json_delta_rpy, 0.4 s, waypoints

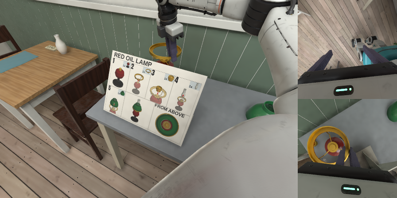R 546 -497 1030, -3 -26 -97, -97 22 -3, 16. L 211 307 1133, 0 0 -100, 0 -100 0, 128. Base. Head -37 45. Camera 135 -49 1352, 57 -42 -71, -60 -80 0

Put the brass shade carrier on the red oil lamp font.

{"right": {"position": {"x": -0.1, "y": 0.0, "z": -9.1}, "rotation": {"roll": -0.1, "pitch": -0.2, "yaw": -0.1}, "grip": 0.00}, "left": {"position": {"x": -0.1, "y": 0.1, "z": 0.0}}, "base": {"forward": -0.1, "left": 0.0, "turn_left": 0.0}}
